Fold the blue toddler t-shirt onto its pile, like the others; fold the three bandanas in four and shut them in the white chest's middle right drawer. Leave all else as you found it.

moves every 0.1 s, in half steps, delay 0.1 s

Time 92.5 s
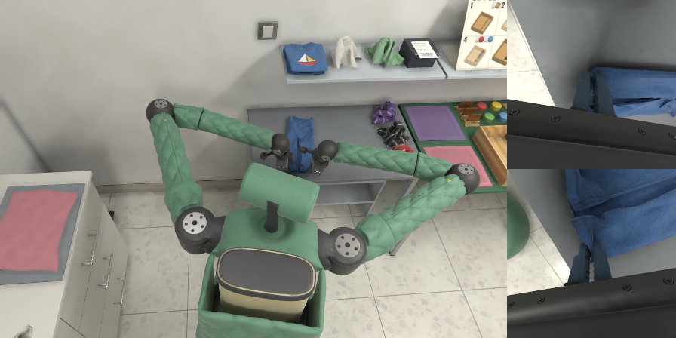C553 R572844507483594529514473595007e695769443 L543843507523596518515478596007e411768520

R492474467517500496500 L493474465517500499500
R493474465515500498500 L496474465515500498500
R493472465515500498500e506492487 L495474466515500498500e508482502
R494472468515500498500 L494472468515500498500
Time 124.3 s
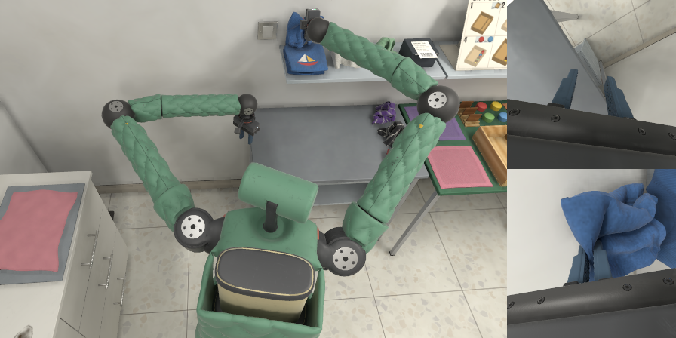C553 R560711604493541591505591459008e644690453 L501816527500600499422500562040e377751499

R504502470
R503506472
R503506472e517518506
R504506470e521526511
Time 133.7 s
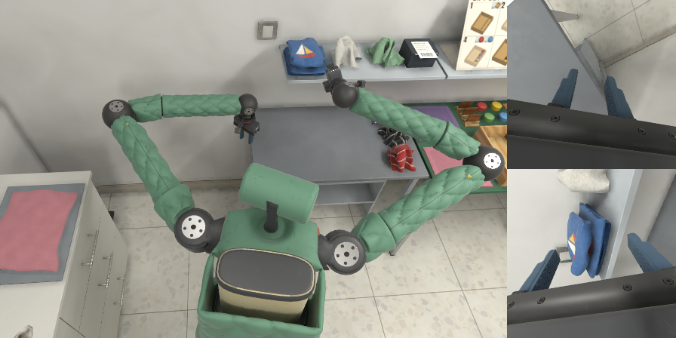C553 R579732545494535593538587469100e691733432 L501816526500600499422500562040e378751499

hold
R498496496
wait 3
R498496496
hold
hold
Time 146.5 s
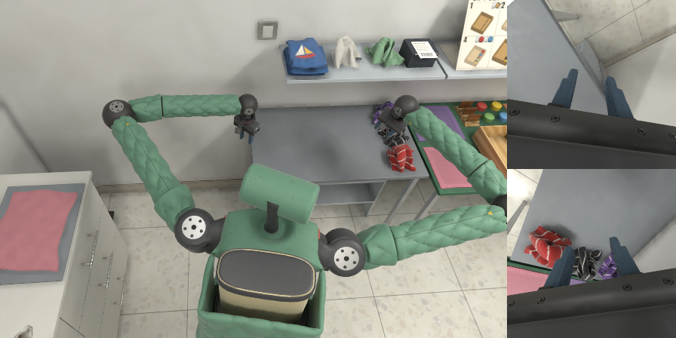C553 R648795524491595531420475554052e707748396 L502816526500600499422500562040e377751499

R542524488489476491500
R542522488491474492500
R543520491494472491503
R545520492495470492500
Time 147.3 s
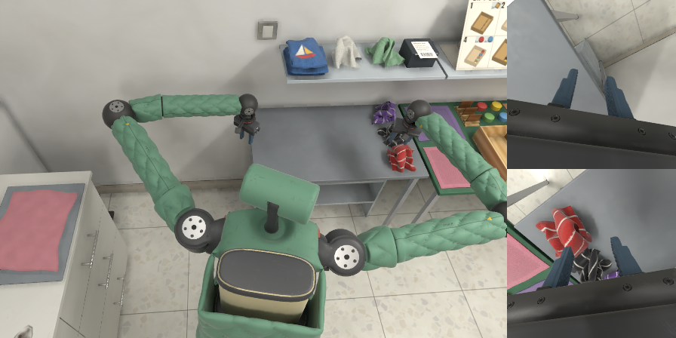C553 R667806520494599516402490520055e709756393 L502816526500600499422500562040e377751499

R504500498498498499500
hold
hold
hold
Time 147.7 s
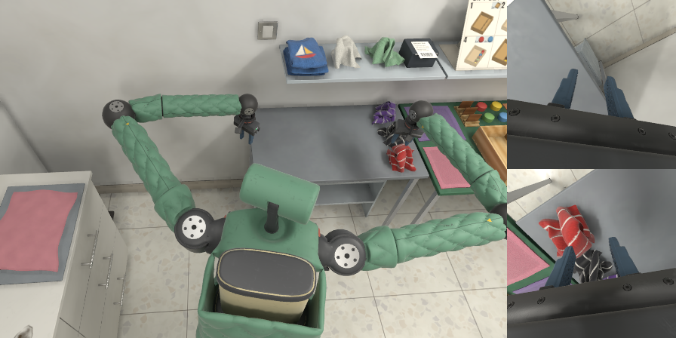C553 R669806520494599514402491516050e710758393 L501816526500600499422500562040e377751499

hold
hold
R497494498
R494494499
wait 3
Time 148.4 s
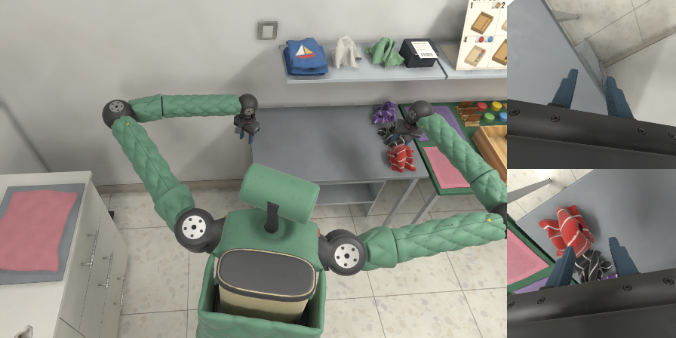C553 R668806520494599515402492516050e710757393 L502816526500600499422500563040e377751499

R504496500500508500500
R511496502500516500500
R517496503499526502500
R521496504498532503503
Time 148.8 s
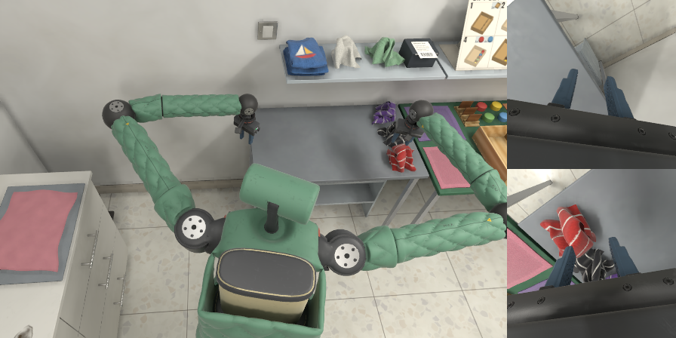C553 R670806520495599515403491522050e710758393 L502816526500600499422500562040e377751499

R523498505498536503500
R525498506499536502500
R525498506499536502494
R523500505498536503500e495486516
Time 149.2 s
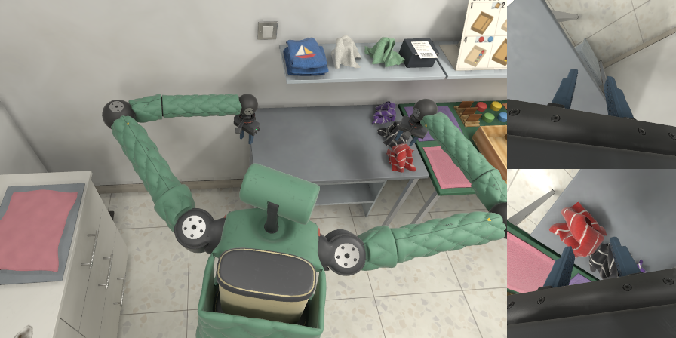C553 R675806521496599515412490546053e710758394 L502816526500600499422500562040e377751499

R522500506498536503500e495488520
R522496506499536502500e496492518
R522500506498536503500
R522500506498536503500
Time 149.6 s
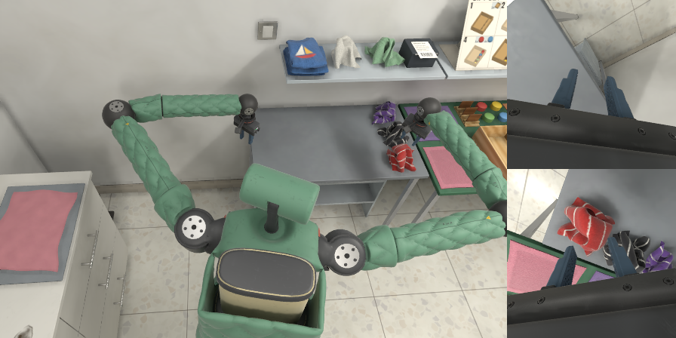C553 R680807523498599514428489568047e709757395 L501816526500600499422500562040e377751499

R520500505498536503500
R519498507499536502497
R518500509497536501507
R519500507496536502500
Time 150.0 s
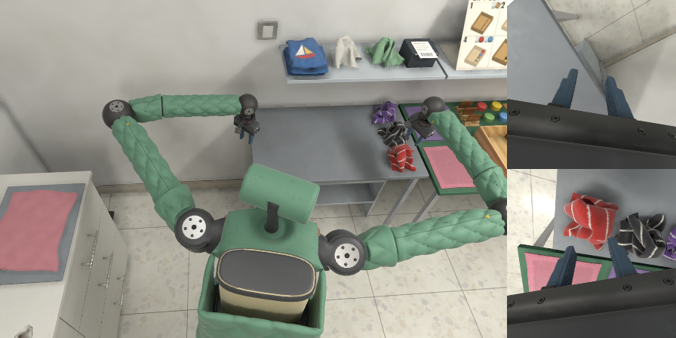C553 R685808525499599513450488586047e709756396 L502816526500600499422500563040e377751499

R519502507498536503500e495490520
R519502507499534502500e494488522
R518500509499536502500
R516502508498536503500
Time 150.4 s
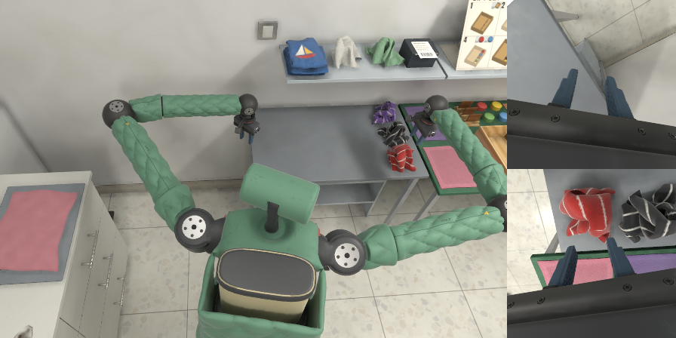C553 R689809527500599511475489596044e709755398 L502816526500600499422500562040e377751499

R515502509498536503503
R515502509499536502497
R515502509500536500500
R515504509500536500500
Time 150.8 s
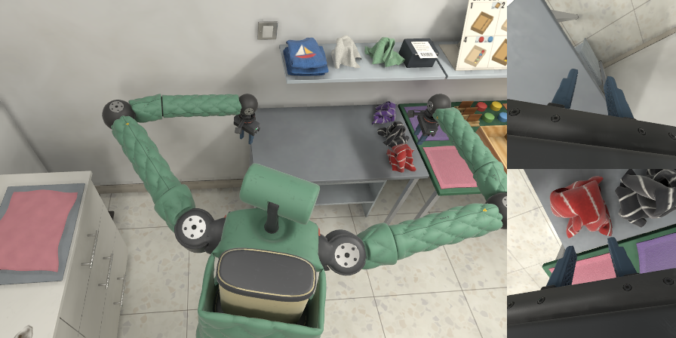C553 R693810530500600509502491600047e708755401 L502816526500600499422500562040e377751499

R515506509497536501500
R515508509497536501500e495508527
R515512509500536500500
R517514510500536500500
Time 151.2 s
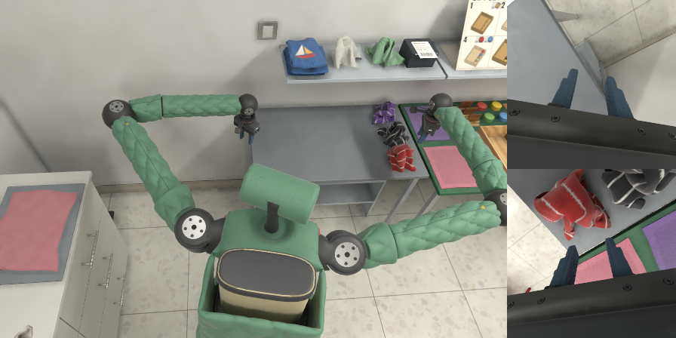C553 R697812532502600507529492595041e708755404 L501816526500600499422500562040e377751499

R514512511500534500503
R513514510500536500500
R513516510497536501500
R514516511497536501496
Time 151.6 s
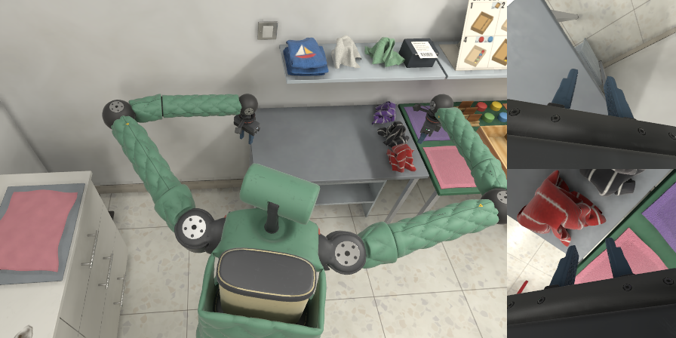C553 R700816535504600507554493584042e707756406 L502816526500600499422500563040e377751499

R513516513500536500500
R513518510500536500500e491496530
R512520512500536500500e490494531
R512518512500536500500
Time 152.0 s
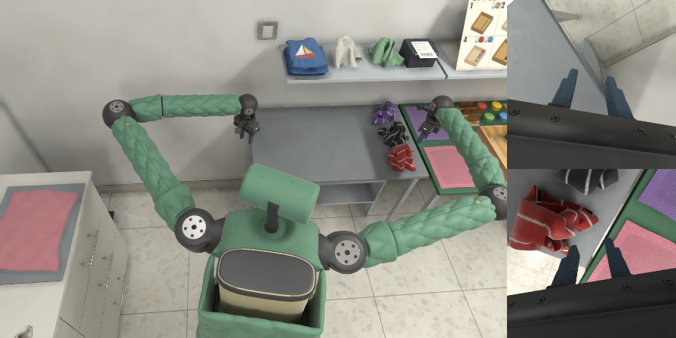C553 R704821538504600504575494566038e706756410 L502816526499600499422500562040e377751499

R510522511497536501500
R510520511497534501500
R507516511500528500503
R505508508500520500500
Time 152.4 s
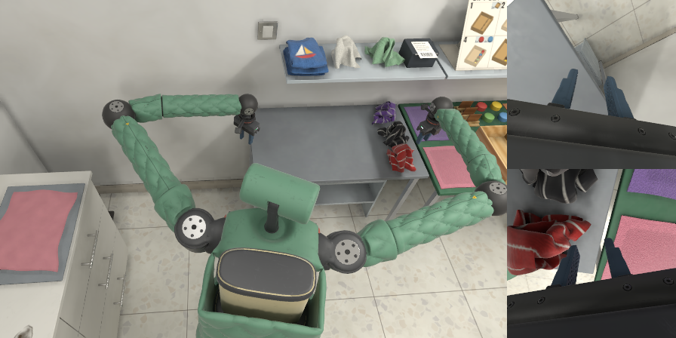C553 R707826541504600501590496544038e705756414 L501816526500600499422500562040e377751499

R502500501500512500500
R499498497501504498496
hold
R498496499
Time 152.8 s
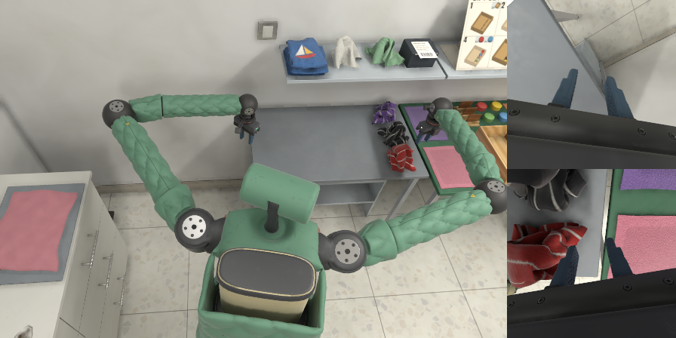C553 R708828542504600501594496535036e705757415 L502816526500600499422500563040e377751499

hold
hold
hold
R499494497501494503500
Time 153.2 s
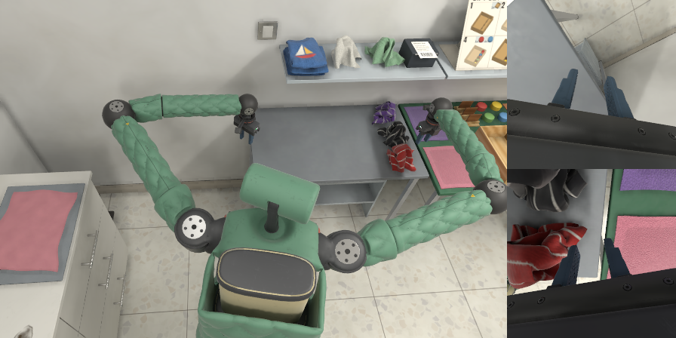C553 R708828543505600501594495535036e705757416 L501816526500600499422500562040e377751499

R504494498503486507500
R507498497506476509500
R507498497510470511500
R507498497510468514500
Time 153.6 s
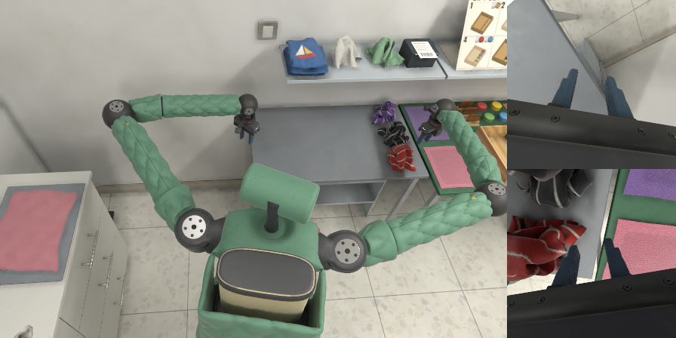C553 R709828542499600504588499547036e705758414 L502816526500600499422500563040e377751499

R505498496509468512500e499508509
R503500495509468512500
R502500497509468512500
R502502497509468512500
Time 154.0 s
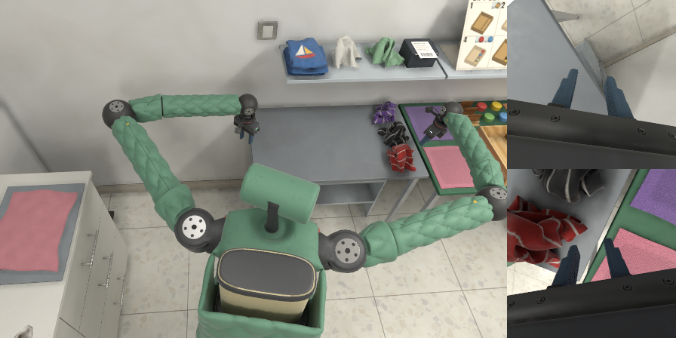C553 R710829541488599510575503567036e706761412 L501816526500600499422500562040e377751499

R499502497510466514504
R499502494510468514500
R499504494509468512500
R498504496509468512500
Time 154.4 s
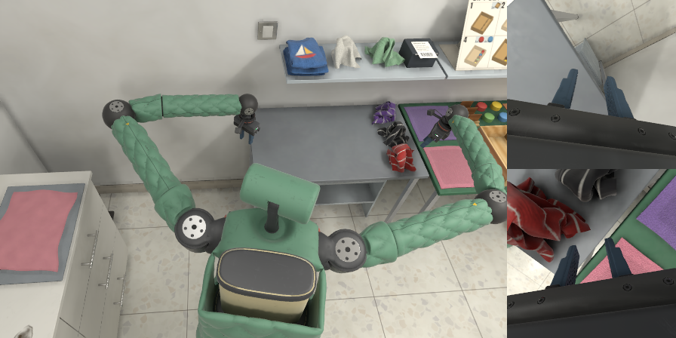C553 R710830541475596512555504583041e707764411 L502816526500600499422500562040e377751499

R495504497509468512497
R495504497510468511500e494510522
R495504497512470512500
R493506496515470514500
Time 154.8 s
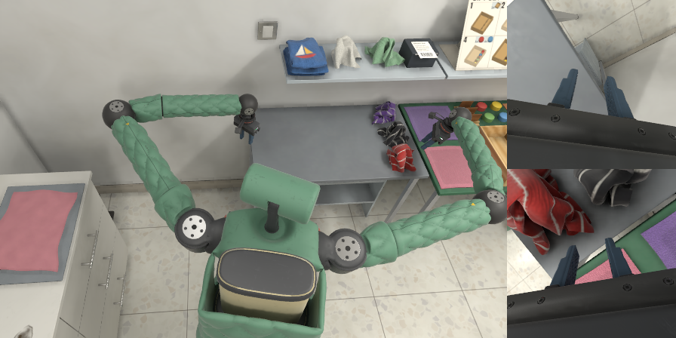C553 R710832540464593512533501594037e707767412 L502816526500600499422500562040e377751499

R490510496518472513500
R492512498519472512500
R489514498518472513500
R487516499518472513500
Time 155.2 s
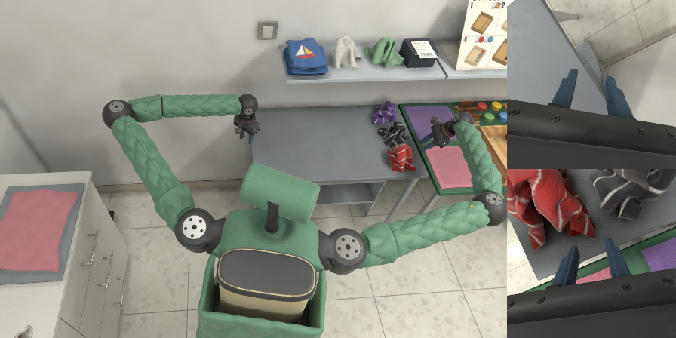C553 R709835540453587514512491599037e708770412 L502816526500600499422500562040e377751499

R487518499518472513500e493514524
R489514498514478511500
R489506498510486506500
R492500498505492503500
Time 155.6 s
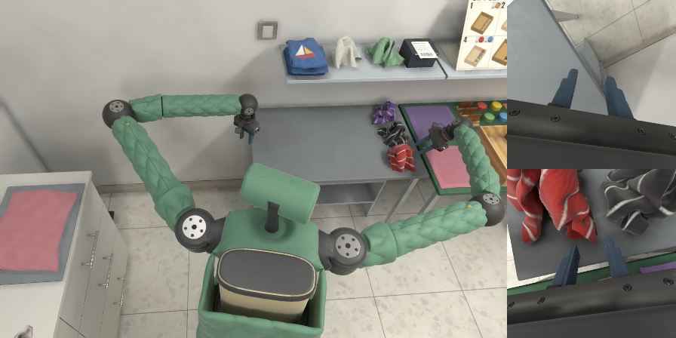C553 R706839540443581514496480598037e707773413 L502816527500600499422500562040e377751499

hold
hold
R498498499
R496502500
R493504500
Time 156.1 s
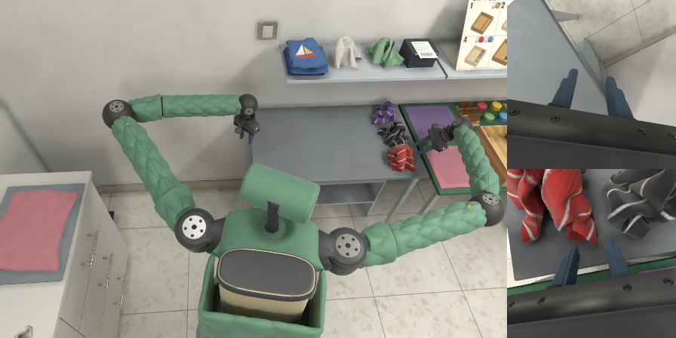C553 R706840540441580514494478597037e707774413 L501816526500600499422500562040e377751499

R491504499
R491504499
R492506498
R491506499
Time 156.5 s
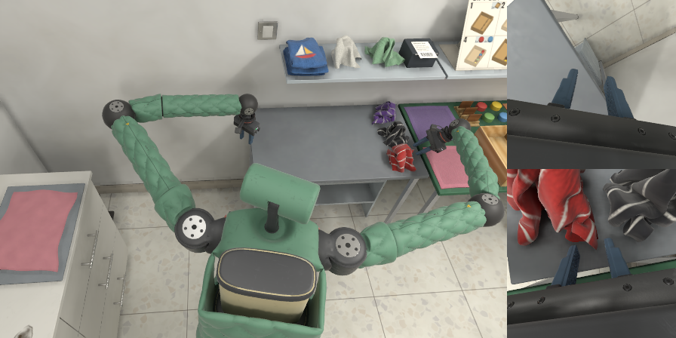C553 R705841540441580514494478597037e707774414 L502816526500600499422500562040e377751499

R491506499
R493504500
R494504499
R492504498
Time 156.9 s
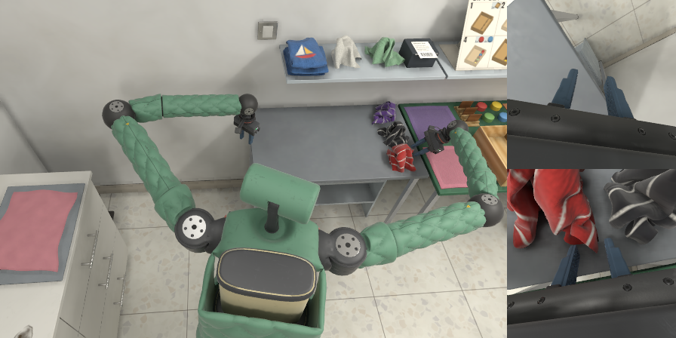C553 R703844540441580514494478597037e707775414 L502816526500600499422500562040e377751499

R492504498
R494504499
hold
hold
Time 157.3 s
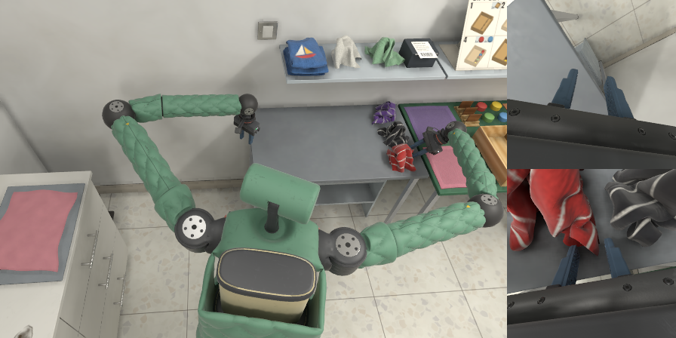C553 R702846540441580514494478597037e707776414 L501816526500600499422500562040e377751499

hold
R498496499500500500492
hold
hold
hold
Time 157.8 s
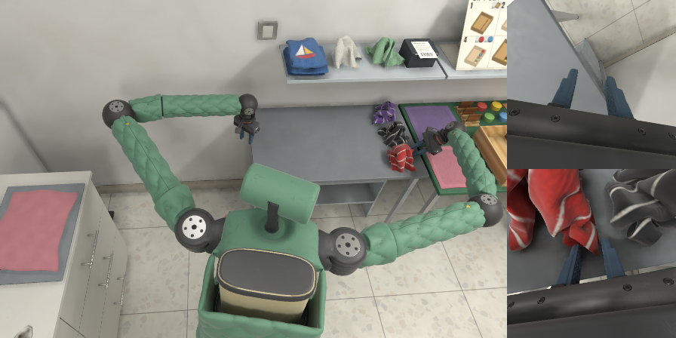C553 R702846540441580514494478597030e707776414 L502816526500600499422500562040e377751499

R497494498501500498492
hold
R498496499500500500500
hold
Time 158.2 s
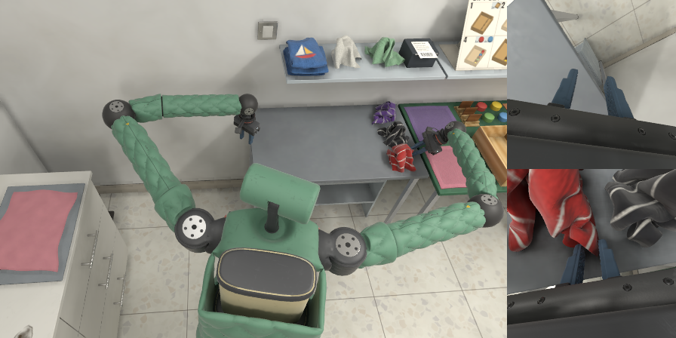C553 R702846540442580514493478597022e707775414 L502816526500600499422500563040e377751499

R498496499500500500492
hold
hold
hold
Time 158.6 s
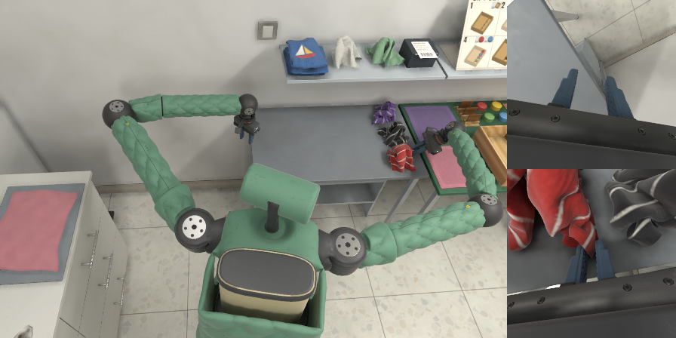C553 R702846541442580514494478597014e707776414 L502816526500600499422500562040e377751499

R499496497500500500494
hold
hold
hold
R497496498500500500495
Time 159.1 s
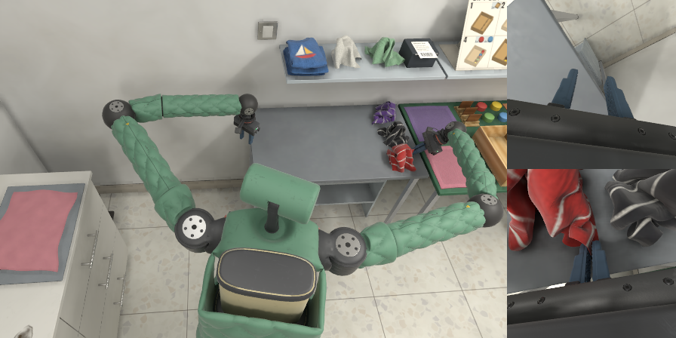C553 R702846540442580514494478597005e707776414 L502816526500600499422500562040e377751499

hold
hold
R498494499
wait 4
R495480497
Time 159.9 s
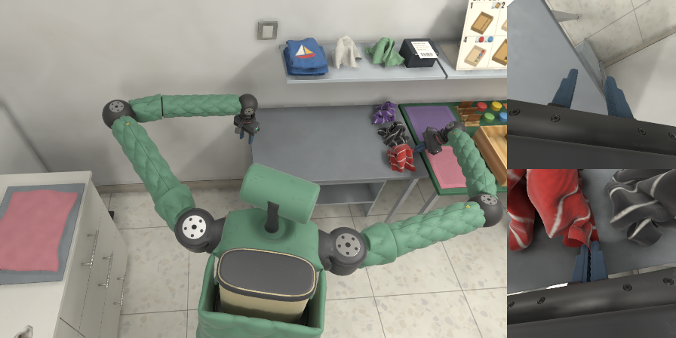C553 R702846540441580514494478597002e707776414 L502816526500600499422500562040e377751499

R490460494
R483438490498500499500
R480424487
R477418488498500499500e499476502
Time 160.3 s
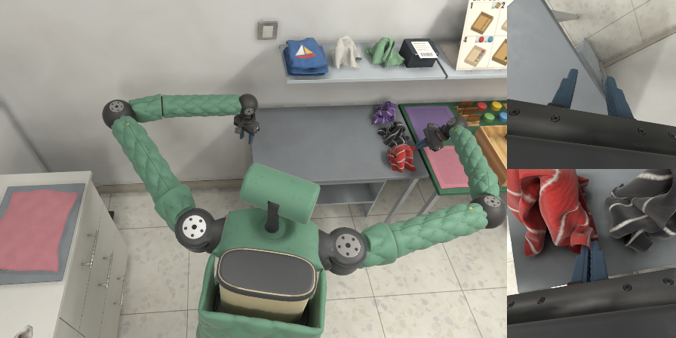C553 R700836539442580514494479598002e708774411 L502816526500600499422500562040e377751499

R475418487496500500500e497474501
R473420486e498478503
R473420486497500501500
R472420485496500502500
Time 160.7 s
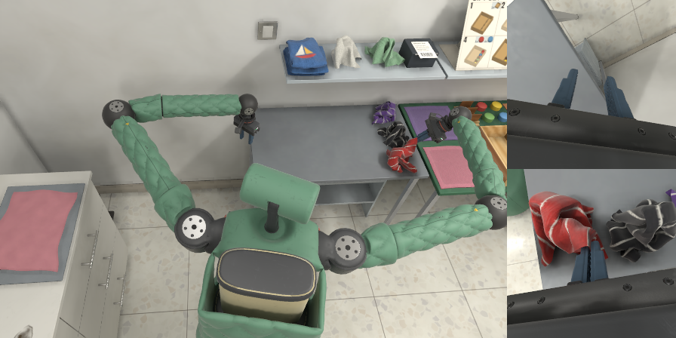C553 R695820537442581512494481598002e708769408 L501816526500600499422500562040e377751499

R469420486
R466420486498500503500
R467420485
R466420483496498502500e495478509
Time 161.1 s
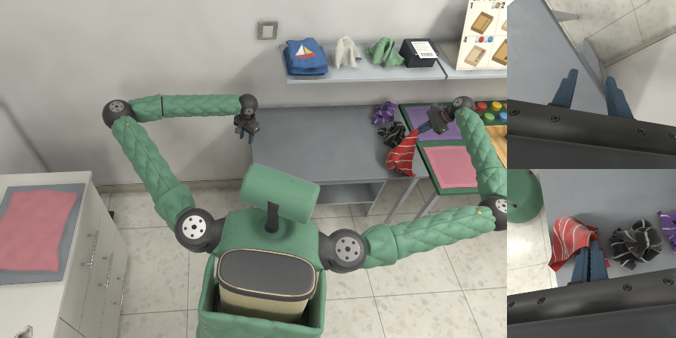C553 R688803534441580511495483598002e709766405 L502816526500600499422500563040e377751499

R463420484496498502500e494472510
R460420485
R459424486498500503500
R456426487
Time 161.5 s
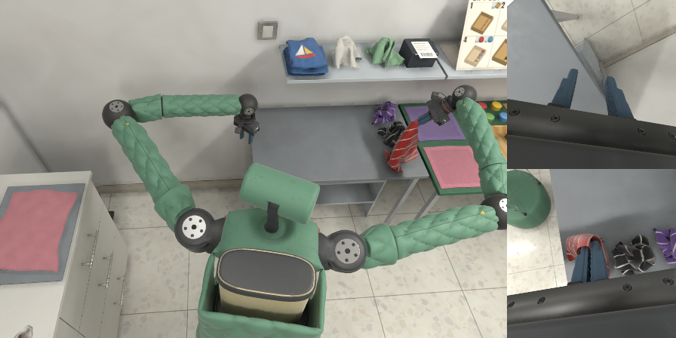C553 R681787531440579509494484599002e709761403 L501816526500600499422500562040e377751499

R453428488496500502500
R453434488496500502500
R451436488498498503500
R445438490498498503500e491476518
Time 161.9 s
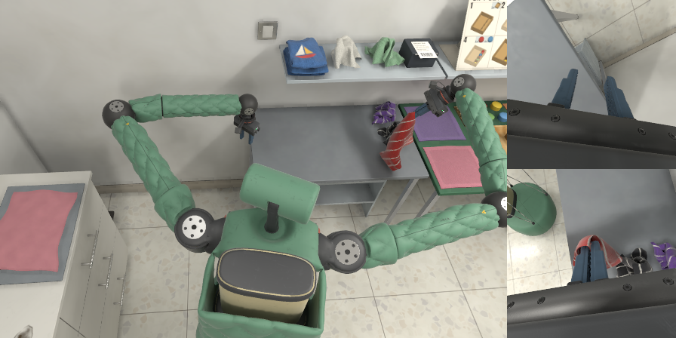C553 R671772529438578507494486599002e708758404 L501816526500600499422500562040e377751499

R442440490498500503500
R440438491498500503500
R436440493498500503500
R430440495498500503500
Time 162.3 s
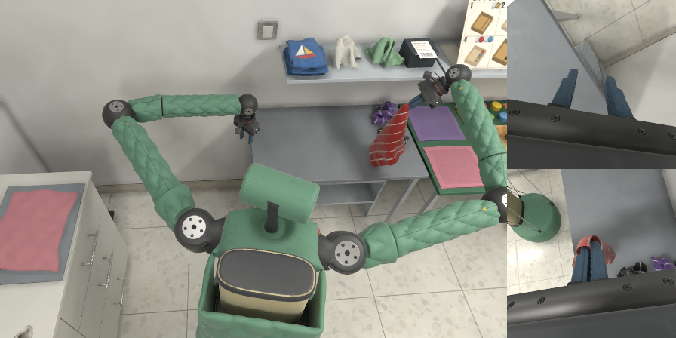C553 R659760527437577506494488599002e707754406 L501816526500600499422500562040e377751499

R427444493498500503500e487474529
R429450494498500503500e486472527
R427452493498500503500
R427458493498500503500
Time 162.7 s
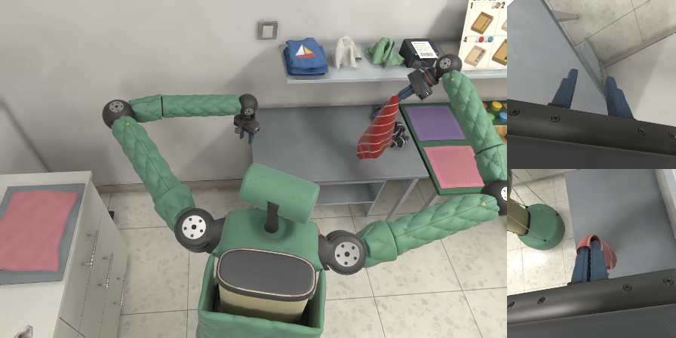C553 R644749526435576505494489599002e705748409 L501816526500600499422500562040e377751499

R427462493500498504500
R424466493497498505500e486482531
R423470492495500504500e484476530
R421474491495500504500e484478530
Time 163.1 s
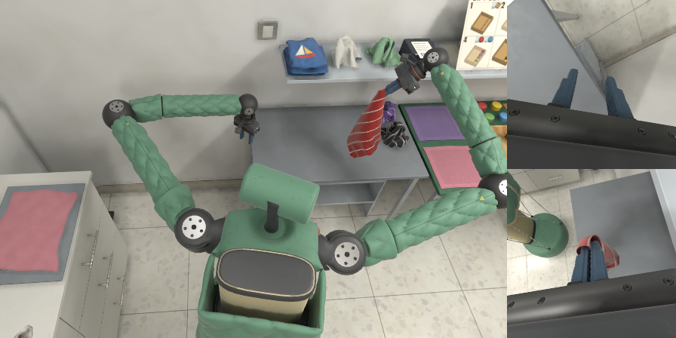C553 R628741526433574503494491599002e703744413 L502816526499600499422500562040e377751499

R420476493497500505500e483480532
R420478493497500505500
R418478492495500504500
R433482491
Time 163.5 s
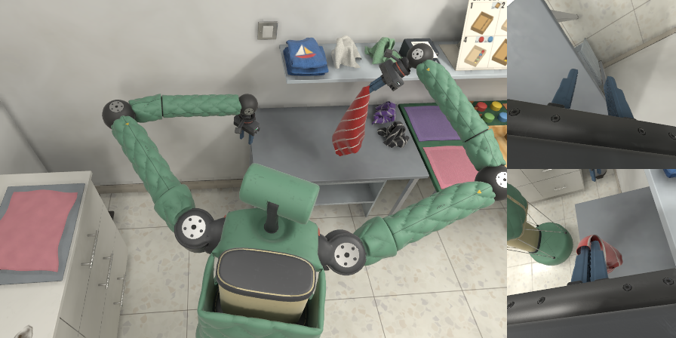C553 R611737524431572500494494600002e700740418 L501816526499600499422500562040e377751499

R452490494499500502500
R474492496
R490496496
hold
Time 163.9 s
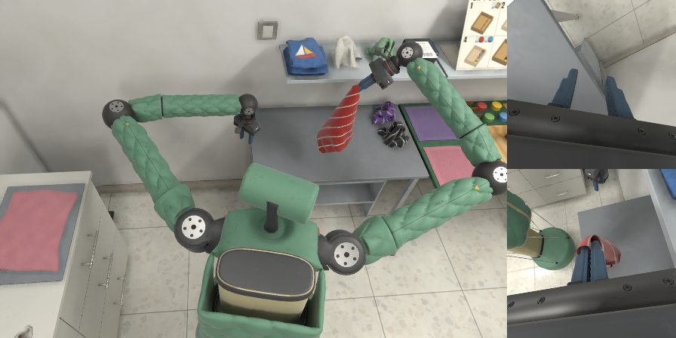C553 R602735524430571500495495600002e698738421 L501816526500600499422500563040e378751499

hold
hold
hold
hold
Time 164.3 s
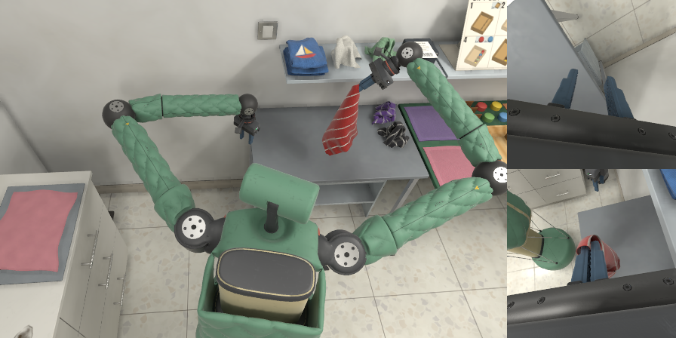C553 R602735524430571500494495600002e698738421 L501816526500600499422500562040e378751499

hold
hold
hold
hold
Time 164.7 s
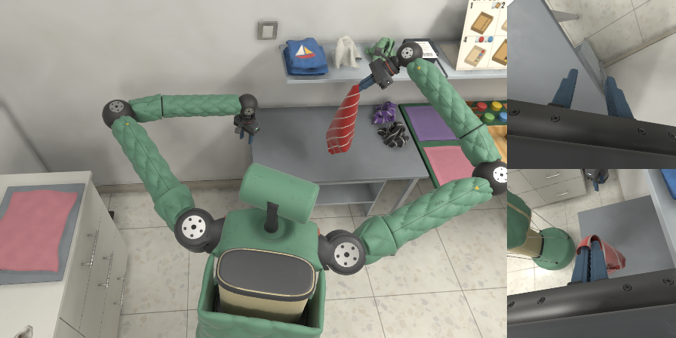C553 R602735524430571500494495600002e698738421 L501816526500600499422500562040e378751499

hold
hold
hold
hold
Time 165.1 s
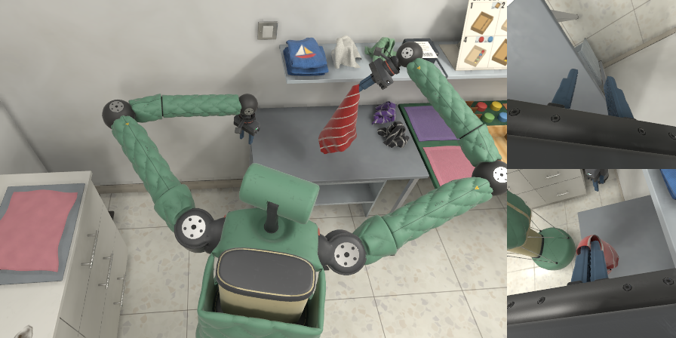C553 R602735524430571500494495600002e698738421 L501816526500600499422500562040e378751499

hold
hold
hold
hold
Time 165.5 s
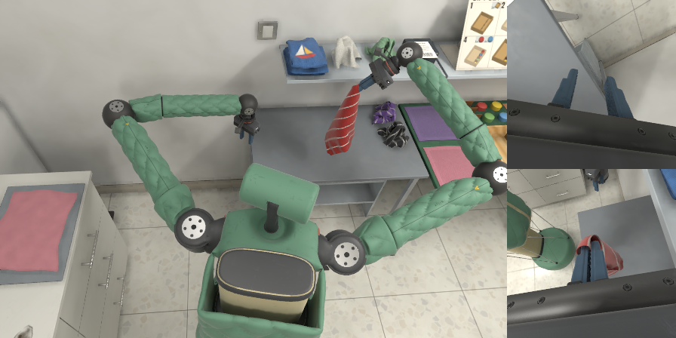C553 R602735524430571500494495600002e698738421 L502816526500600499422500562040e378751499

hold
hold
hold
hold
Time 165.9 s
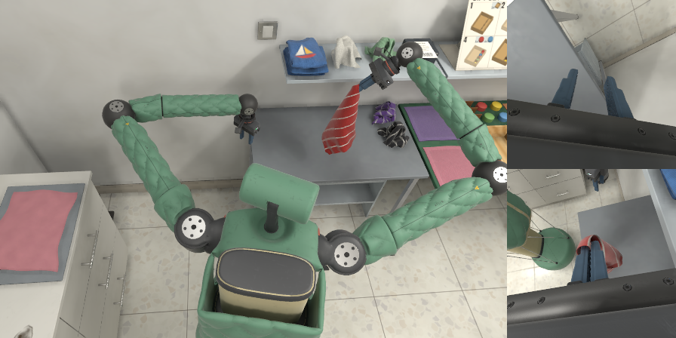C553 R602735524430571500494495600002e698738421 L501816526500600499422500562040e378751499

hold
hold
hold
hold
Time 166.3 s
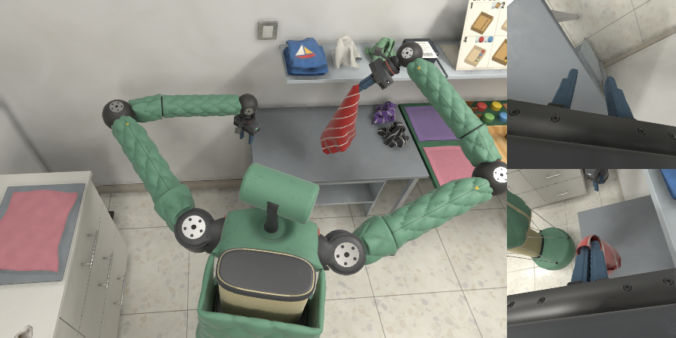C553 R602735524430571500494495600002e698738421 L501816526500600499422500562040e378751499

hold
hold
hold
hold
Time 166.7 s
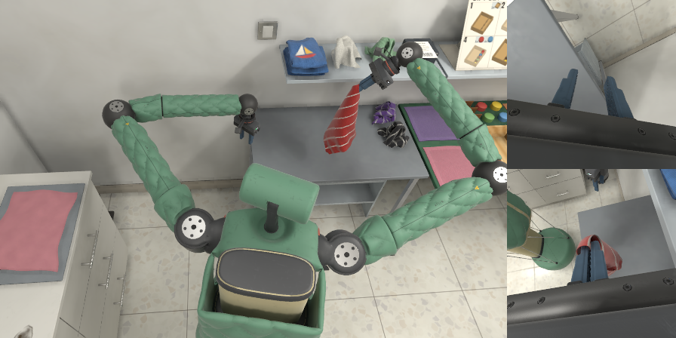C553 R602735524430571500494495600002e698738421 L501816526500600499422500562040e378751499

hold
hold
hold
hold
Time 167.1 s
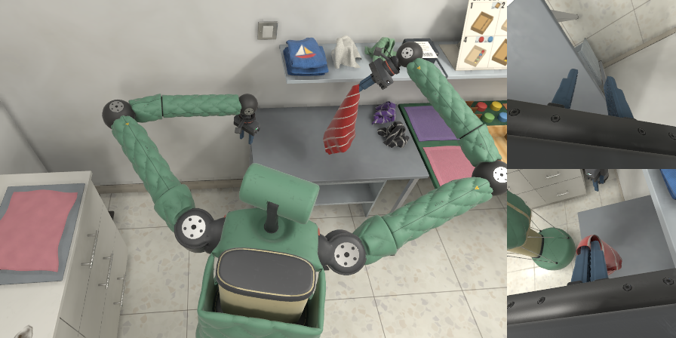C553 R602735524430571500494495600002e698738421 L501816526500600499422500562040e378751499

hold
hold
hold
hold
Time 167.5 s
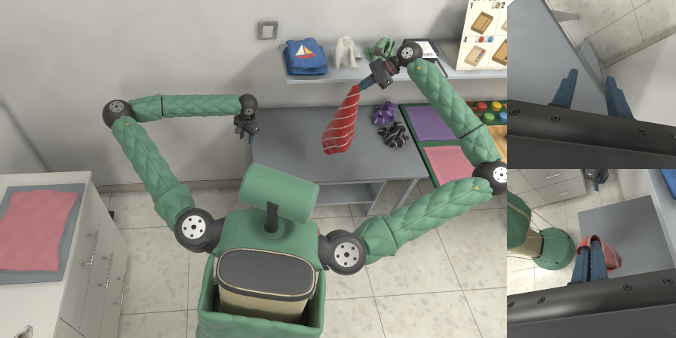C553 R602735524430571500494495600002e698738421 L501816526500600499422500562040e378751499

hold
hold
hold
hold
